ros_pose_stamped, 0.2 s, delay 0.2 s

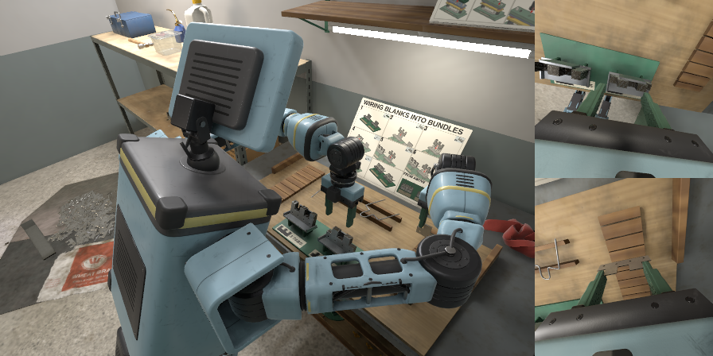R 604 -290 119, 0 0 -100, 12 -99 0, 64. L 416 -107 148, -9 -3 -100, 11 -99 2, 64. Base. Camera -71 -578 800, 39 70 -60, 83 -55 -10
right_pose: {position: {x: 0.6043, y: -0.2900, z: 0.1188}, orientation: {x: -0.998, y: -0.061, z: 0.000, w: 0.002}}
right_gripper: {position: 0.0640}
left_pose: {position: {x: 0.4162, y: -0.1073, z: 0.1484}, orientation: {x: 0.997, y: 0.056, z: -0.044, w: 0.015}}
left_gripper: {position: 0.0642}
base: {forward: 0.0000, left: 0.0000, turn_left: 0.000}

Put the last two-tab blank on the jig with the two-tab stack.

right_pose: {position: {x: 0.5384, y: -0.2412, z: 0.1520}, orientation: {x: -0.998, y: -0.061, z: 0.026, w: 0.002}}
right_gripper: {position: 0.0545}
left_pose: {position: {x: 0.4778, y: -0.0382, z: 0.1402}, orientation: {x: 0.997, y: 0.058, z: -0.012, w: 0.040}}
left_gripper: {position: 0.0358}
